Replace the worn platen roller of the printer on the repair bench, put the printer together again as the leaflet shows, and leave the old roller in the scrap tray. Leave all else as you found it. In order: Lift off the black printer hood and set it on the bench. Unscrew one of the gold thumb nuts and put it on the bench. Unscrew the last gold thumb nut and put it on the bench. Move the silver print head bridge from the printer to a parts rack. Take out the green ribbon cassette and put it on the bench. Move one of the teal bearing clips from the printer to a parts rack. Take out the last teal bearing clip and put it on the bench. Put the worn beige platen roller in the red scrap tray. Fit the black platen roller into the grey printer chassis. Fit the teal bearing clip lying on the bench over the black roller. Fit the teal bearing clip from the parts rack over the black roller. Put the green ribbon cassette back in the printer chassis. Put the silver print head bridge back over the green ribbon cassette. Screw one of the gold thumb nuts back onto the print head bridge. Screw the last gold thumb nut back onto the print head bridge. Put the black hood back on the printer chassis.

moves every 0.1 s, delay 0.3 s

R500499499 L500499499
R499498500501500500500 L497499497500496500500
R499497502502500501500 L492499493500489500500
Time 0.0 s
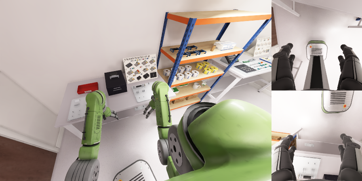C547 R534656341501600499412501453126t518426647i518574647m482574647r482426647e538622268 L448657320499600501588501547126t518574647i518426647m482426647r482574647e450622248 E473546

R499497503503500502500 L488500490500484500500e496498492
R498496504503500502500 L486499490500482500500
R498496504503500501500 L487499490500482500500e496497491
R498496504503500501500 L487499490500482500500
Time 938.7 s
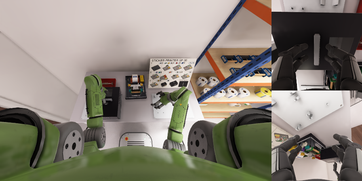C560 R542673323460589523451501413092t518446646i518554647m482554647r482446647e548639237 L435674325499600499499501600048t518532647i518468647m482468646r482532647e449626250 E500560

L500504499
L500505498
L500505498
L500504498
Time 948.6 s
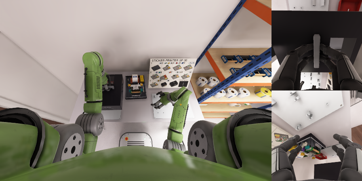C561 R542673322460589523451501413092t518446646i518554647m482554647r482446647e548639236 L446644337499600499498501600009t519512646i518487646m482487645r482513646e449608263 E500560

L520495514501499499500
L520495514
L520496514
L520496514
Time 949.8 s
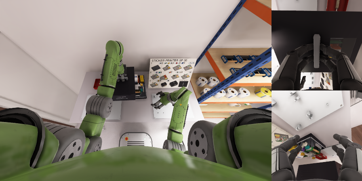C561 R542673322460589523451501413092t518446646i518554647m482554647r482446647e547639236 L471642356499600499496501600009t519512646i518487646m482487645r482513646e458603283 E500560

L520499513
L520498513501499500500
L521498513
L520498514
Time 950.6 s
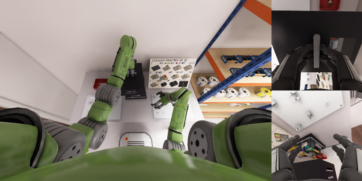C561 R542673322460589523451501413092t518446646i518554647m482554647r482446647e547639236 L488642369498600499495501600009t519512646i518487646m482487645r482513646e466599296 E500560

L513510508
L507508504
hold
hold
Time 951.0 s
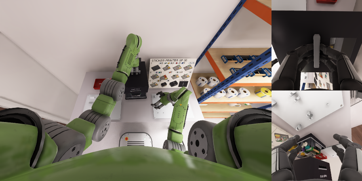C561 R542673322460589523451501413092t518446646i518554647m482554647r482446647e547639236 L496645374499600499494501600009t519512646i518487646m482487645r482513646e471597302 E500560

hold
hold
hold
L498497499
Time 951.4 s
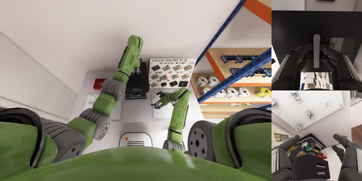C561 R542673322460589523451501413092t518446646i518554647m482554647r482446647e547639236 L497646375499600499494501600009t519512646i518487646m482488645r482513646e472598303 E500560

hold
hold
L499498498
hold
L499498498
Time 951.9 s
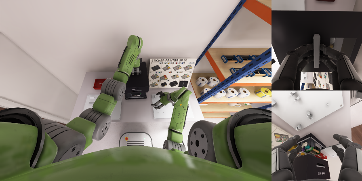C561 R542673322460589523451501413092t518446646i518554647m482554647r482446647e547639236 L497646375499600500494500600009t519512646i518487646m482488645r482513646e472598303 E500560

L500500498
L500502498
L500503497
L500503498
L500503498500500500500
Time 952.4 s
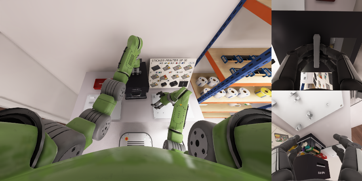C561 R542673322460589523451501413092t518446646i518554647m482554647r482446647e547639236 L497647375499600500494500600009t519512646i518487646m482488645r482513646e472599303 E500560

L499503498
L499503498
L499503498
L499503498
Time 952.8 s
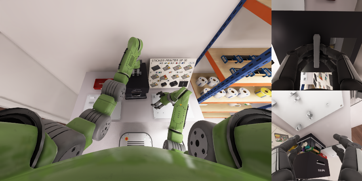C561 R542673322460589523451501413092t518446646i518554647m482554647r482446647e547639236 L497649375499600499494501600009t519512646i518487646m482488645r482513646e472600302 E500560

L499503498
L499503498i500543469m500541472
L499503498500500500500
L499504498
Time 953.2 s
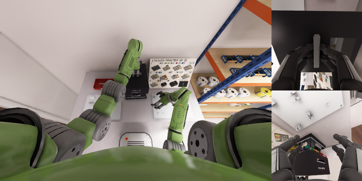C561 R542673322460589523451501413092t518446646i518554647m482554647r482446647e547639236 L497652375499600499494501600009t519512646i518487646m482487645r482513646e472601302 E500560

L500503498
L500503498
L499504498
L499504499
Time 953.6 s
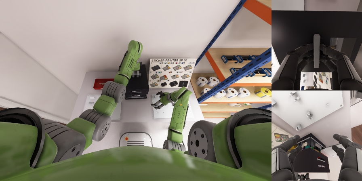C561 R542673322460589523451501413092t518446646i518554647m482554647r482446647e547639236 L497654375499600499494501600009t519512646i518487646m482488645r482513646e472602302 E500560

L500503499
L500503499
L499504498
L499503498
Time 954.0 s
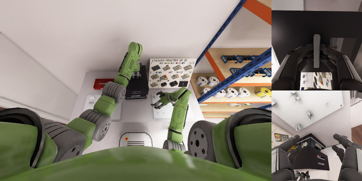C561 R542673322460589523451501413092t518446646i518554647m482554647r482446647e547639236 L497656375499600499494501600009t519512646i518487646m482488645r482513646e472604302 E500560

L499503498
L499503499
L499504499
L499504499
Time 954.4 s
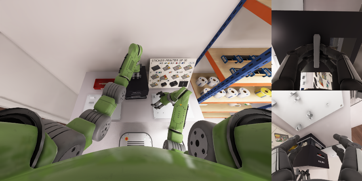C561 R542673322460589523451501413092t518446646i518554647m482554647r482446647e547639236 L498659374499600499494501600009t519512646i518487646m482488645r482513646e472605301 E500560

L499504499
L499503499
L499502499
L499502499
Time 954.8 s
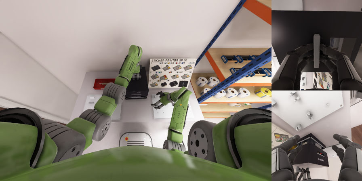C561 R542673322460589523451501413092t518446646i518554647m482554647r482446647e547639236 L497661375499600499494501600009t519512646i518487646m482488645r482513646e472606301 E500560

L499503499
L499503498
L499504498
L499504498
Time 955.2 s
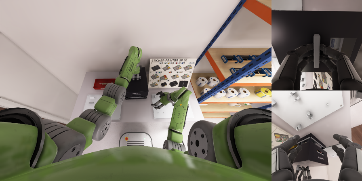C561 R542673322460589523451501413092t518446646i518554647m482554647r482446647e547639236 L497664375499600499494501600009t519512646i518487646m482488645r482513646e472607301 E500560

L499504498
L500502498
L500502498
hold
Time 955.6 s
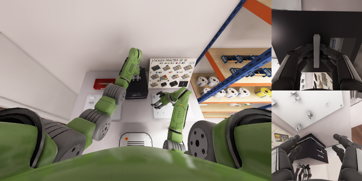C561 R542673322460589523451501413092t518446646i518554647m482554647r482446647e547639236 L497666375499600499494501600009t519512646i518487646m482488645r482513646e472608301 E500560

L499499499
hold
hold
hold
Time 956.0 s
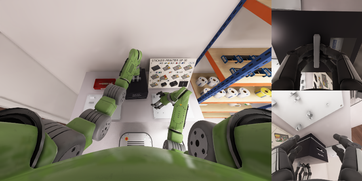C561 R542673322460589523451501413092t518446646i518554647m482554647r482446647e547639236 L497668375499600499494501600009t519512646i518487646m482488645r482513646e472608301 E500560

L499498498
L499499498
L499499499
L499499499
L499499499
L499500498
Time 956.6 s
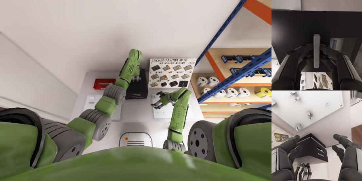C561 R542673322460589523451501413092t518446646i518554647m482554647r482446647e547639236 L497668374499600499494501600009t519512646i518487646m482488645r482513646e471609301 E500560

L499500499
L499500499
L499500499
L499500498
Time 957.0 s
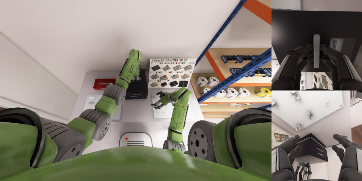C561 R542673322460589523451501413092t518446646i518554647m482554647r482446647e547639236 L497669375499600499494501600009t519512646i518487646m482488645r482513646e471609301 E500560

L499500498
L499500499
L500500499
L500500499
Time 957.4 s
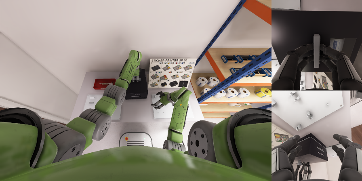C561 R542673322460589523451501413092t518446646i518554647m482554647r482446647e547639236 L497670375499600499494501600009t519512646i518487646m482488645r482513646e471609301 E500560

L500500498
L499501498
L499501498
L500501498
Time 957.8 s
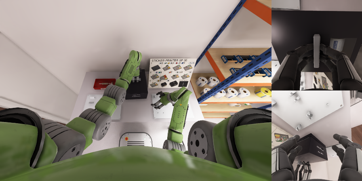C561 R542673322460589523451501413092t518446646i518554647m482554647r482446647e547639236 L497671375499600499494501600009t519512646i518487646m482487645r482512646e472609301 E500560

L500501498
L500502497
L499502497
L500503497
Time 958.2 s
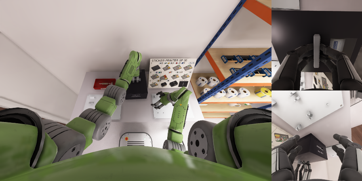C561 R542673322460589523451501413092t518446646i518554647m482554647r482446647e547639236 L497672375499600500494500600009t519512646i518487646m482488645r482513645e472610301 E500560

hold
L499497498500500500500
L500496497
hold
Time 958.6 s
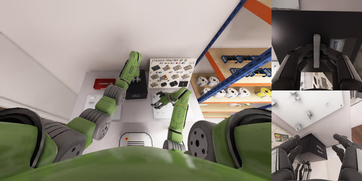C561 R542673322460589523451501413092t518446646i518554647m482554647r482446647e547639236 L497672375499600500494500600009t519512646i518487645m482488645r482513645e472610301 E500560

hold
hold
hold
hold
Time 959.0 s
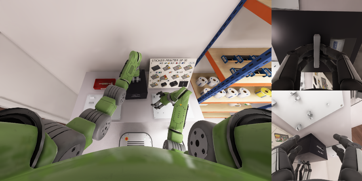C561 R542673322460589523451501413092t518446646i518554647m482554647r482446647e547639235 L497672375499600500494500600009t519512646i518487646m482488645r482513646e471610300 E500560

L500496496499500500500
L500497497
Lm500540473
L500498497
hold
L501499497
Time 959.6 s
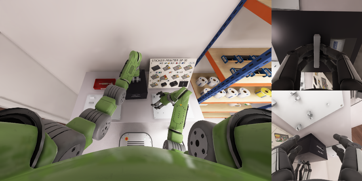C561 R542673322460589523451501413092t518446646i518554647m482554647r482446647e547639235 L497672375498600499494501600009t519512646i518487646m482488645r482513646e472609301 E500560

hold
L500500497
L500501497
L500502497
hold
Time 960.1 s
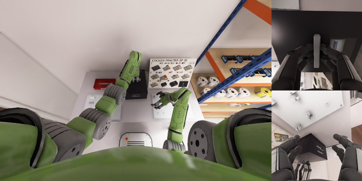C561 R542673322460589523451501413092t518446646i518554647m482554647r482446647e547639236 L497672375499600499494501600009t519512646i518487645m482488645r482513646e472609301 E500560

L500503498
hold
hold
L500503497t500481491i500529484m500527486r500473486
L500502497t500497498i500506498m500505498r500495498
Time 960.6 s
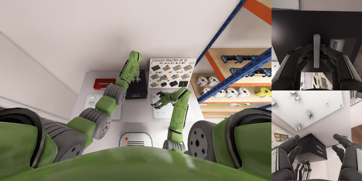C561 R542673322460589523451501413092t518446646i518554647m482554647r482446647e547639236 L497672376499600499494501600009t519512646i518487645m482488645r482513645e472609302 E500560

L500501497t500501500i500499500m500499500r500501500
Lt500501500i500499500m500499500
Lt500501500i500498500m500499500r500501500
L499500497t500501500i500498500m500498500r500501500
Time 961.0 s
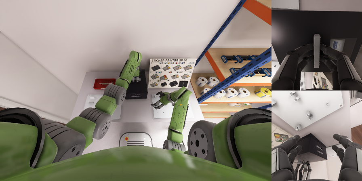C561 R542673322460589523451501413092t518446646i518554647m482554647r482446647e547639236 L497672376499600499494501600010t519513646i518487646m482487645r482514646e472609302 E500560

Lt500507500i500493500m500492500r500507500
Lt500515500i500487501m500486501r500514500
Lt500519500i500483501m500483501r500519500
Lt500515500i500484500m500484500r500516500
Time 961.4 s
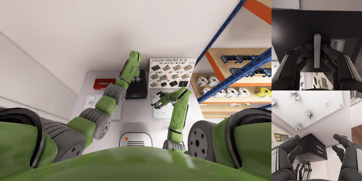C561 R542673322460589523451501413092t518446646i518554647m482554647r482446647e547639236 L497672375499600499494501600017t519516646i518484646m482485646r482517646e472609302 E500560

L499499499m500489500
Lr500504500
L499497499
L499487499i500499500
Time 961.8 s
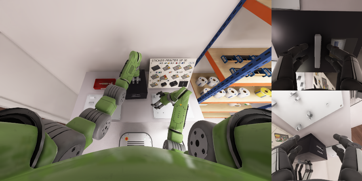C561 R542673322460589523451501413092t518446646i518554647m482554647r482446647e547639236 L497672375499600499494501600054t519536646i518466647m482466646r482535646e472610302 E500560

L499476499
L498470498501500500500
L497470495
L493473491
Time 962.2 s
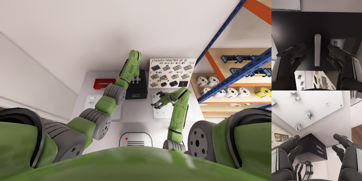C561 R542673322460589523451501413092t518446646i518554647m482554647r482446647e547639236 L497669375499600499494501600059t519538646i518463646m482463646r482537646e471609302 E500560

L488475488
L486477485
L485479484
L482487483
